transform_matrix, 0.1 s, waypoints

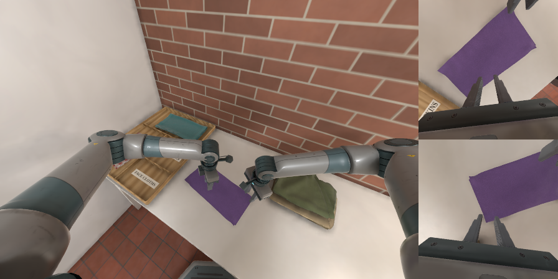R 466 -183 877, 6 3 -100, 92 38 7, 35. L 508 18 899, 2 2 -100, -95 -32 -3, 33. Base. Head 2 45. Camera 138 1 1586, 70 2 -71, 3 -100 0
right matrix: -0.380 0.923 0.060 0.466 0.925 0.379 0.026 -0.183 0.001 0.065 -0.998 0.877; gripper: 0.035
left matrix: 0.316 -0.949 0.022 0.508 -0.949 -0.315 0.020 0.018 -0.013 -0.027 -1.000 0.899; gripper: 0.033
base: 0.000 0.000 0.000
head: 0.033 0.786

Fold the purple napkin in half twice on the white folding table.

right matrix: -0.553 0.832 0.032 0.469 0.833 0.553 0.026 -0.186 0.004 0.041 -0.999 0.874; gripper: 0.040
left matrix: 0.487 -0.873 0.025 0.467 -0.873 -0.487 0.026 -0.016 -0.011 -0.034 -0.999 0.894
base: 0.000 0.000 0.001
head: 0.017 0.789
